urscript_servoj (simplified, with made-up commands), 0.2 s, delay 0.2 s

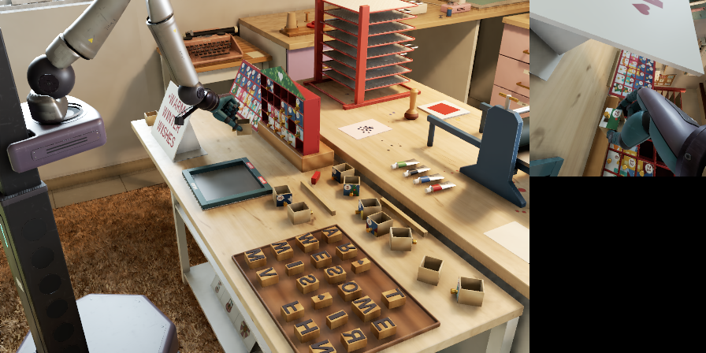R joints 29 48 10 115 -39 -37 -53, 574 -109 94, 57 -40 -72, 58 82 0, 25, tips 15 19 124, 15 73 125, 6 45 63, -10 43 56, -22 42 51. Torso joints 747. Base. Camera -401 -1379 788, 57 67 -49, 75 -66 -3
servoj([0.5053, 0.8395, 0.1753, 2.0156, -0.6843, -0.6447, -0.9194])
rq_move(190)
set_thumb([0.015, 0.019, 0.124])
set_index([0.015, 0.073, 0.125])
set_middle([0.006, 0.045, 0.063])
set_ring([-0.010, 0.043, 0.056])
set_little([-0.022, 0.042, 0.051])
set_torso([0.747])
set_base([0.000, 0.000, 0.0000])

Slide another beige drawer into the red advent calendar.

servoj([0.5791, 0.9247, 0.2876, 1.8530, -1.1064, -0.5592, -0.7410])
rq_move(230)
set_thumb([0.015, 0.031, 0.122])
set_index([0.016, 0.062, 0.124])
set_middle([0.006, 0.044, 0.063])
set_ring([-0.011, 0.042, 0.056])
set_little([-0.021, 0.042, 0.051])
